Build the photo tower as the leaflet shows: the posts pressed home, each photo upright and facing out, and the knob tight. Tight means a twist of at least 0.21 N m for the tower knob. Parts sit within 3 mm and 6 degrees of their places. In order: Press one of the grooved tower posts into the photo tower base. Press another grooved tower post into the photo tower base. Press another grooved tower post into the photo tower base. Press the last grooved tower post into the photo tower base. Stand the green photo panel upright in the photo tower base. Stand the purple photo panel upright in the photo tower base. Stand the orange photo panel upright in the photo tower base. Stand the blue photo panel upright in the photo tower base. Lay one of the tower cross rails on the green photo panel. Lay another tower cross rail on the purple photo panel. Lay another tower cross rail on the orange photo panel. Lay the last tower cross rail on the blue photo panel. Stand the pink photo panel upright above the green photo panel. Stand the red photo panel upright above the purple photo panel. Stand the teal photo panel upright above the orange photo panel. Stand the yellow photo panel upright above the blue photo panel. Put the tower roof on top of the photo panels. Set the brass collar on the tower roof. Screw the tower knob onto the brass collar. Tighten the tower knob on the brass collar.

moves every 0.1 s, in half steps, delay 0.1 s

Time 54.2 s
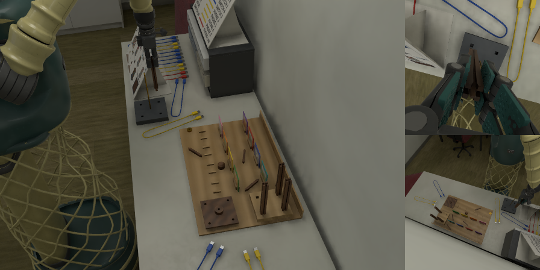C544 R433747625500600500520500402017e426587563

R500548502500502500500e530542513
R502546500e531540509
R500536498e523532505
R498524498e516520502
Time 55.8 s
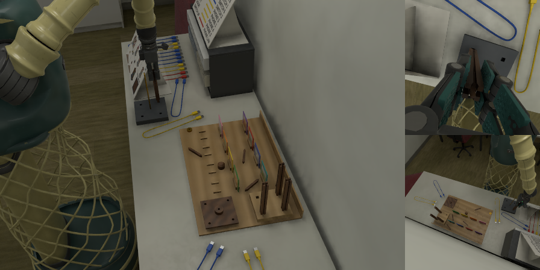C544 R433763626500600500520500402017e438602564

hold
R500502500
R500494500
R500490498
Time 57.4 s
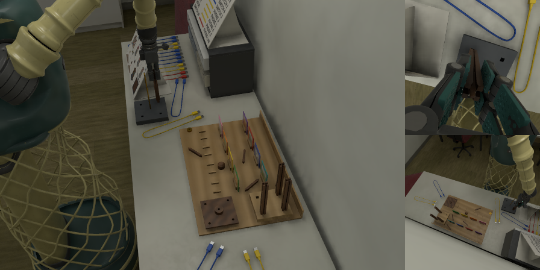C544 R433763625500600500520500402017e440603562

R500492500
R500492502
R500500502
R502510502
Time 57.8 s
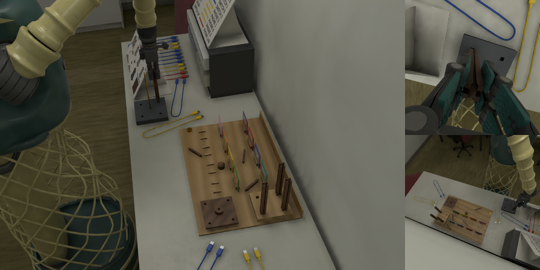C544 R433762625500600500520500402017e440602562

R502514502
R500512500
hold
hold
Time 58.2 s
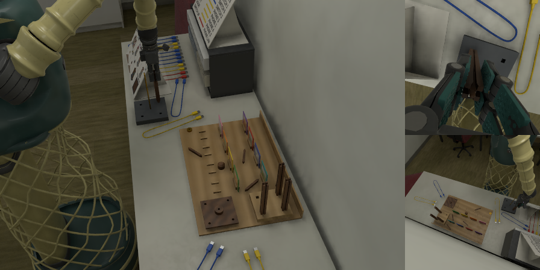C544 R433764626500600500520500402017e440604563

R498500500
hold
hold
hold
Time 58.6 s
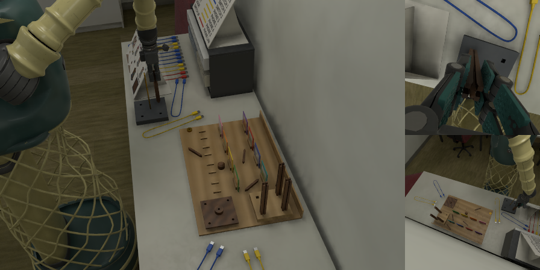C544 R433764626500600500520500402017e440604564

R498504500e512512492
R498510500e521520490
R500516500e522524493
R500518500e520522494
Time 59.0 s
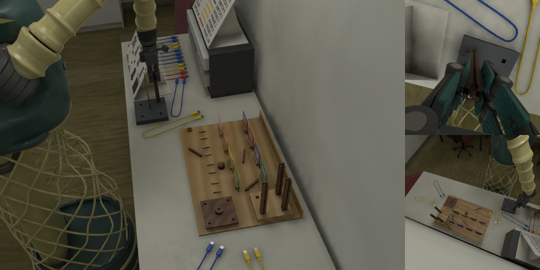C544 R433766626501600500520500402017e441605563

R500516500
R498514500
hold
hold
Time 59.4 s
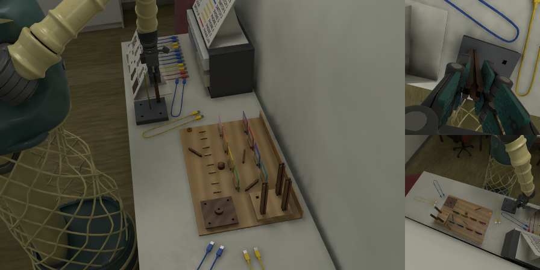C544 R433767626500600500520500402017e444608563

R498510502
R498506502
R498502500
R498498500
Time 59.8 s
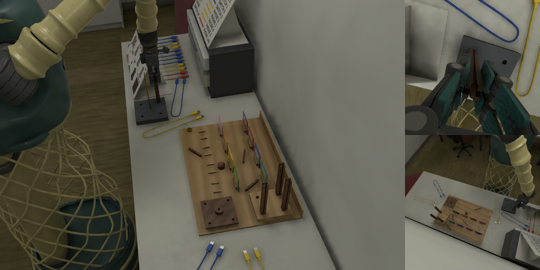C544 R433767626500600500520500402017e444608563

hold
hold
R498498500500500502515
hold
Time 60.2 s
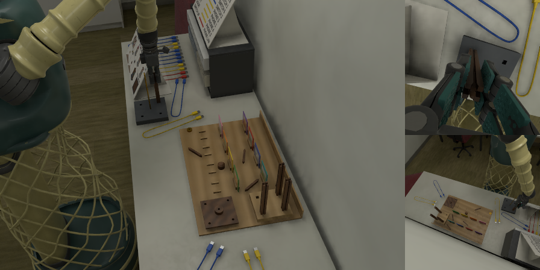C544 R433767626500600499520499402021e444608562

hold
hold
R500494500
R500482500
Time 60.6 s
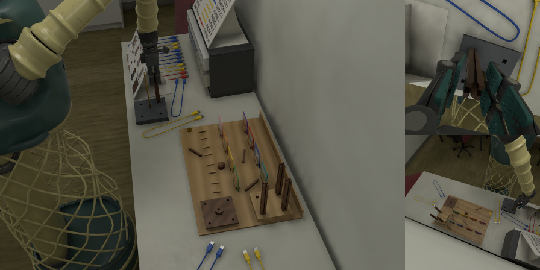C544 R433767626499600499520499402032e444608562

R502460498e499474477
R503434497e499460461
R503412497e498448446
R503396497e496440436
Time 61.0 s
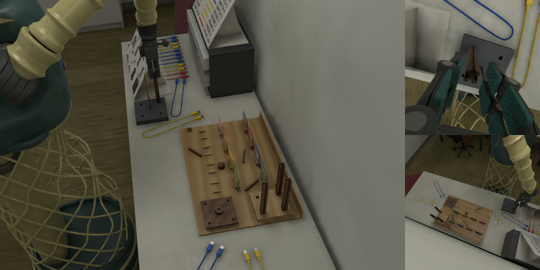C544 R434753625500600500520500402032e444599554

R503396497500500500513e496446436
R505412495e498458444
R511432486e502468447
R522446474e507474444
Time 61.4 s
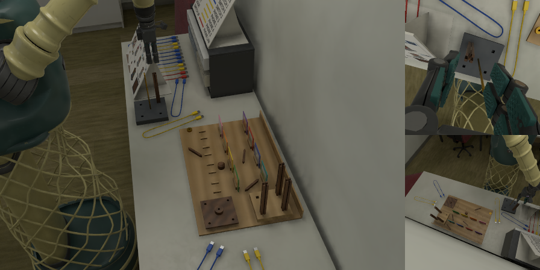C544 R435734623500600500520500402045e443589541

R537462455e513482435
R555478437e521490425
R565492423500502500500e527496418
R568498417e525500416
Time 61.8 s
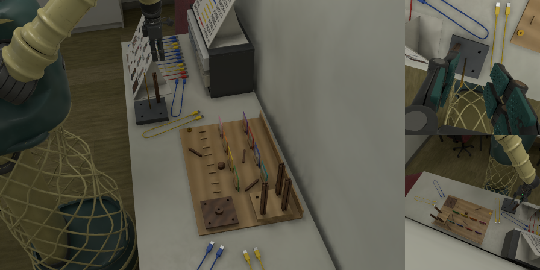C544 R446728611500600500520500402045e447586525

R566500419e523502419
R563500422e520504422
R563502424e517506426
R563504424e515508427
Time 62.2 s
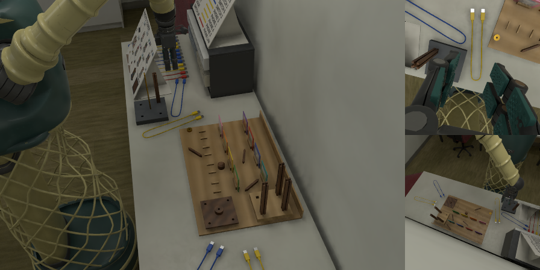C544 R460728593500600500519500402045e452587507

R567504423e513510425
R571502422e513514423
R574500420e512516423
R574500420e509518424
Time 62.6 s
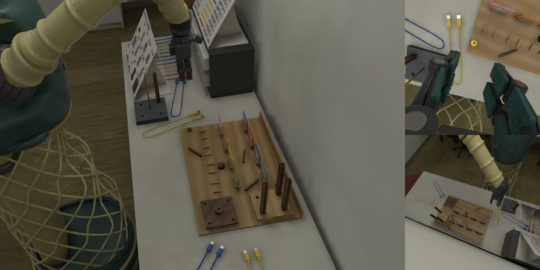C544 R476729576499600500519500402045e455590489

R571504422e506520428
R569506421e503518431
R567504421e503520431
R568502419500502500500e501520433
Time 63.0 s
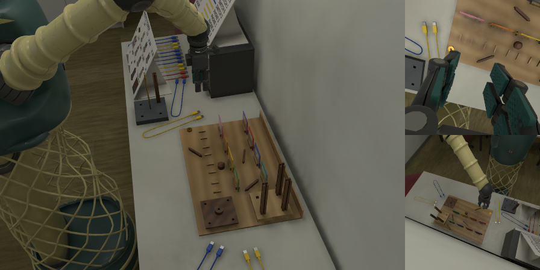C544 R492730559499600500519500402045e457595473

R569500421e498522436
R573500422e499524440
R575502425e500526445
R575506425e501528451
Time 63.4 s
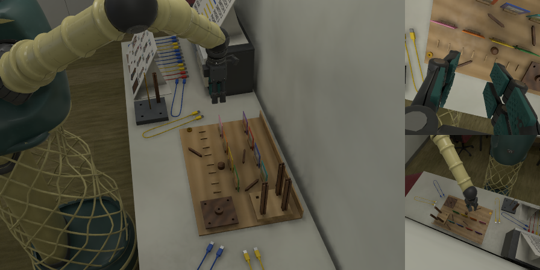C544 R508730541499600501519501402045e457601459

R573508422e500530453
R572504418498502498500e499530452
R569500413e495528450
R565498412e494526454
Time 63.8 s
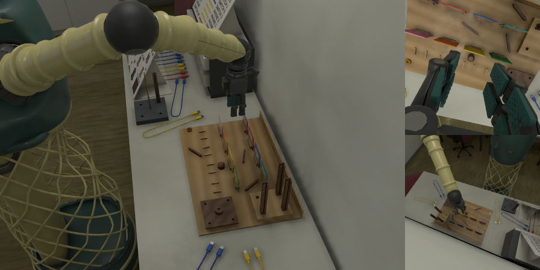C544 R524731523499600501518501402045e457608448

R567500415e497526460
R570502419e501530469
R571502422e504532474
R571500422e505532479
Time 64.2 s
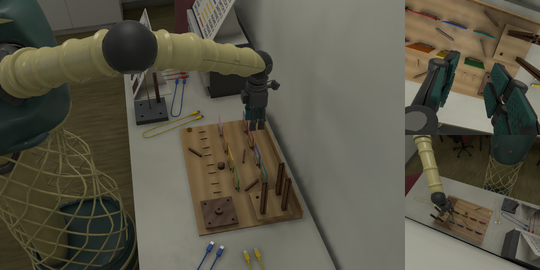C544 R539731505499600501518501402045e457615440

R568502425e506530485
R566506429e509532490
R555520439
R544540453
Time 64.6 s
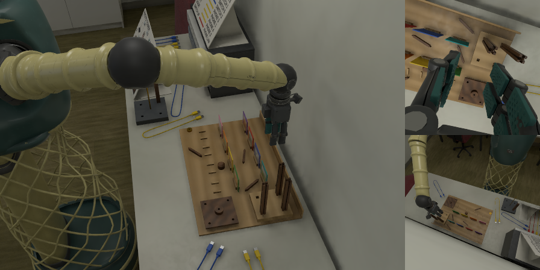C544 R554733489499600501518501402045e459622437

R530558466
R519564482
R508556494e513534505
R502540500500502498500
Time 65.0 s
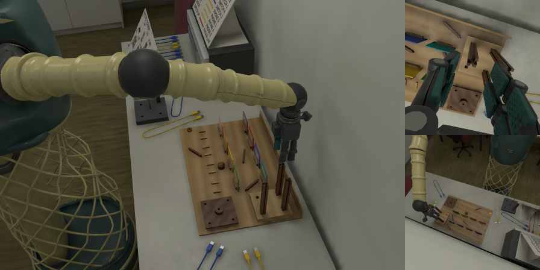C544 R559746484499600500518500402045e463631439

R498524502
hold
hold
R500498502
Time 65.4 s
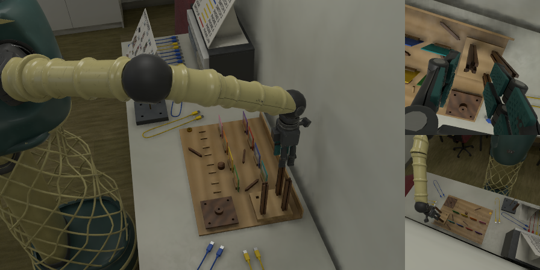C544 R559750484500600501517501401045e463632439

hold
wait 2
R497498503
hold
hold
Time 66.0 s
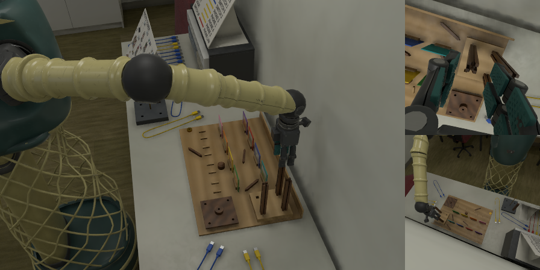C544 R558750484500600501517501401045e463632439

hold
R498508502
R497522503
R498544502
R500558500498500502500
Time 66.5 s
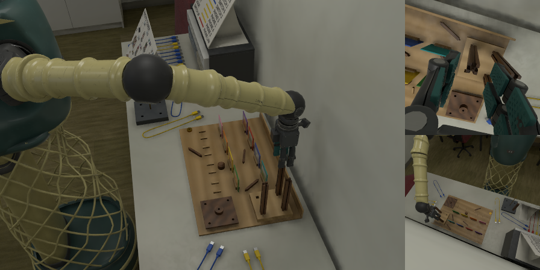C544 R558753484500600501517501401045e465635440

R500554502
R497542503e508526502
R495526503
R498518500
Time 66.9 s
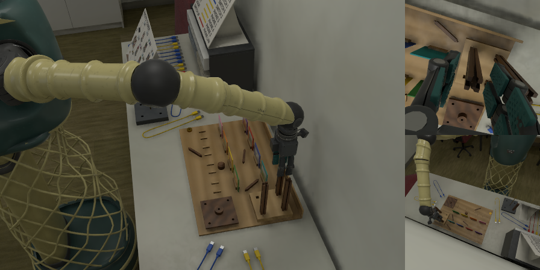C544 R558764484499600500517500401045e467640442

hold
R500502502
hold
hold
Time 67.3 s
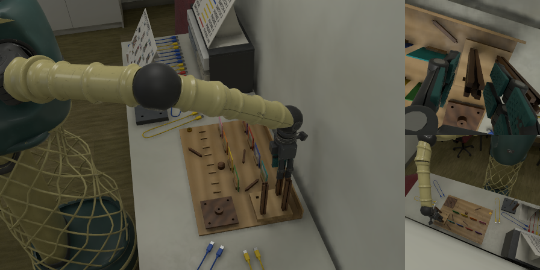C544 R558766484499600500517500401045e467641443

hold
hold
R500500502500500500460
R500500500500500500460
R498498500500500500460
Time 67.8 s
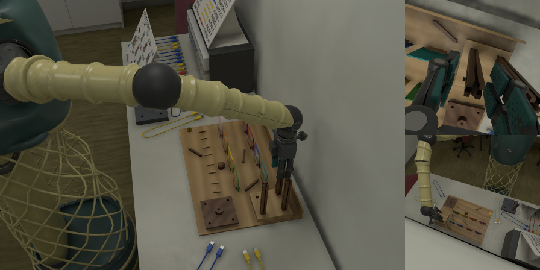C544 R558766484499600500517500401045e467641443

hold
hold
hold
R500500502500500500460
